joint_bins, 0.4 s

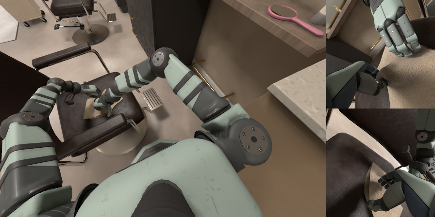R joints 99 -8 52 77 15 7 -57, 507 173 41, 6 10 -99, 52 84 12, 51, tips 13 8 105, 18 71 105, 4 71 105, -10 72 102. L joints 89 19 30 34 -15 -62 -89, 625 195 29, 1 -1 -100, -10 99 -2, 3, tips 13 -35 102, 16 -52 106, 3 -49 105, -10 -44 102. Torso joints 378. Camera 110 -25 631, 39 -19 -90, -43 -90 0

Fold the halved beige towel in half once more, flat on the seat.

115 124 120 118 119 130 123 162 128 128 128 128 128 128 128 128 128 128 128 128 128 128 128 127 128 128 128 0 128 128 128 128 128 128 128 128 128 128 128 128 128
